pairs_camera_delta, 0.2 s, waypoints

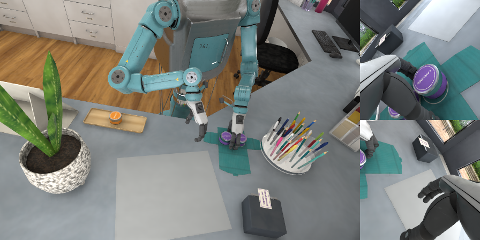R 55 40 852, -27 65 71, 47 73 -50, 76, tips 15 1 124, 21 92 126, 4 92 125. L 242 89 990, -13 67 73, -1 -74 68, 89, tips 13 5 124, 21 -98 125, 4 -101 124. Base. Camera 773, 12 -66 -74

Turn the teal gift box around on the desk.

R: position x=+0 y=+1 z=+0 grip=+1 thumb thumb_x=+0 thumb_y=+0 thumb_z=+0 index index_x=+0 index_y=+1 index_z=+0 middle middle_x=+0 middle_y=+0 middle_z=+0 | L: position x=-7 y=-2 z=+8 rotation rx=+1.1 ry=-2.8 rz=-3.2 grip=-3 thumb thumb_x=+3 thumb_y=+0 thumb_z=+0 index index_x=+0 index_y=+0 index_z=+0 middle middle_x=+1 middle_y=+5 middle_z=+1 | base forward=+0 left=+0 turn_left=+0.0
